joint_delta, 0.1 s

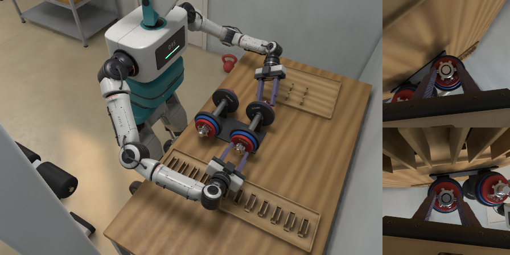R joints 51 37 -38 55 126 -91 107, 538 -166 86, -8 97 -25, -96 -1 27, 55. L joints 34 44 -27 96 -80 64 -87, 534 121 87, 27 -85 -45, 85 0 52, 55. Torso joints 332. Base. Camera 737 -810 988, -35 55 -76, 86 52 -1

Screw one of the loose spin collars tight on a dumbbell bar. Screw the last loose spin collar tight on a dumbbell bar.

R524481485449506468559490 L458504521530488452433490
